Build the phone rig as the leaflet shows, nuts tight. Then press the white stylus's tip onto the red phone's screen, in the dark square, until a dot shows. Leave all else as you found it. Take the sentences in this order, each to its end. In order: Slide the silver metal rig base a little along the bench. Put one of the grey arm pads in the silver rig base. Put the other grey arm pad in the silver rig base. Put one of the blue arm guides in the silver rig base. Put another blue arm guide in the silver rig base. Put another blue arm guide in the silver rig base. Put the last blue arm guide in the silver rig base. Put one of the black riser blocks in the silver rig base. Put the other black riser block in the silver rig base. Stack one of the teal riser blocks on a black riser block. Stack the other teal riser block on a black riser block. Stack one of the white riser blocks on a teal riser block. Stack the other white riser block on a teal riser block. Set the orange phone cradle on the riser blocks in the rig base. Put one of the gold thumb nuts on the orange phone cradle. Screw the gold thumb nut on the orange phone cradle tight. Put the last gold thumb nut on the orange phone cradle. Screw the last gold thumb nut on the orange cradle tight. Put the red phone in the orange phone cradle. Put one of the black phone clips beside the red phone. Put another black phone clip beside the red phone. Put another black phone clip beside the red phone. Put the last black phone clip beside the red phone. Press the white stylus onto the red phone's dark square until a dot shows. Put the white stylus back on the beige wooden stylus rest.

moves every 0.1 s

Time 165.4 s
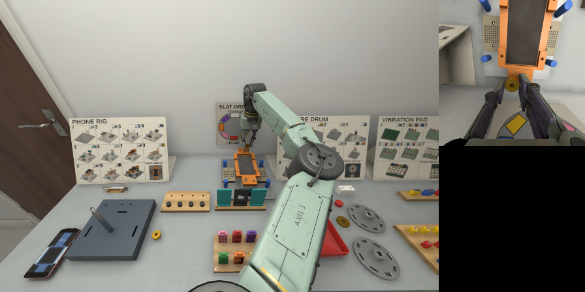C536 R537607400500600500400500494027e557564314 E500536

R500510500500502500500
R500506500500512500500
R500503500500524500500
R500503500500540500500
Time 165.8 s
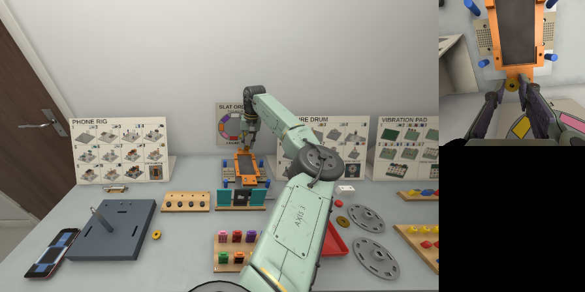C536 R537608400500600500401500517027e558565314 E500536

R500502500500552500500
R500502500500558500500
R500502500500560500500
R500502500500560501500
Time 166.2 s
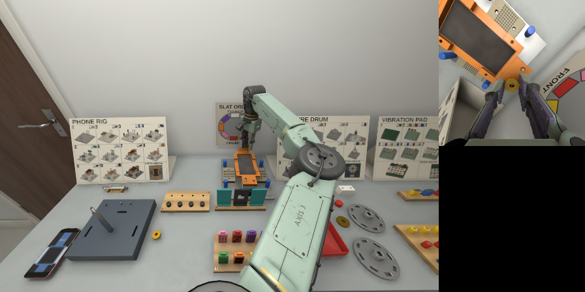C536 R537608400500600500444500583027e558564314 E500536

R500501500500559501500
R500501501500560500500
R500501501500558500500
R500501501500547500500
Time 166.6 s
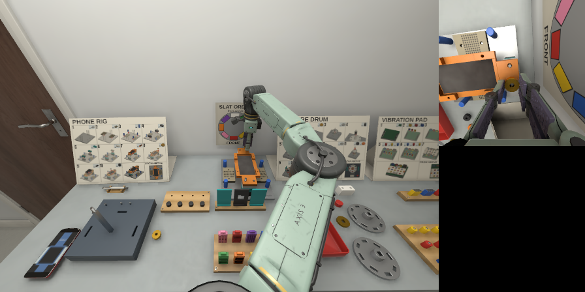C536 R537608400500600500513500599027e558562314 E500536

R500501500500535500500
R500500500500520500500
R500500500500508500500
hold
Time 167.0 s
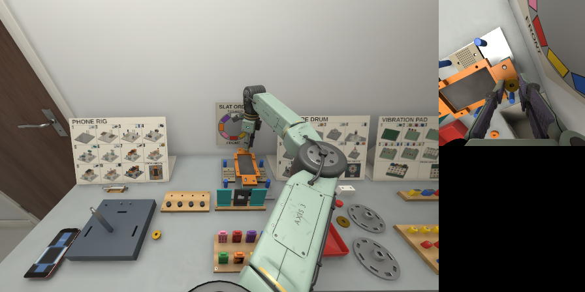C536 R536608400500600500545500590027e558562314 E500536

hold
R500501500500500500514
R500501500500500500510
hold
hold
